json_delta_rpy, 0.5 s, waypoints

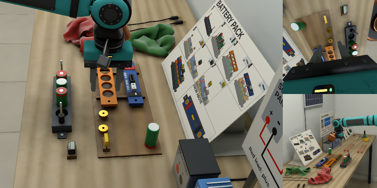R 707 -68 153, -1 0 -100, -100 -3 1, 50. Camera 648 -741 719, 17 74 -65, 99 -13 11

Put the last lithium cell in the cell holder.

{"arm": {"position": {"x": 115.0, "y": -69.1, "z": -34.1}, "rotation": {"roll": -0.2, "pitch": -0.5, "yaw": 0.0}, "grip": 0.43}}
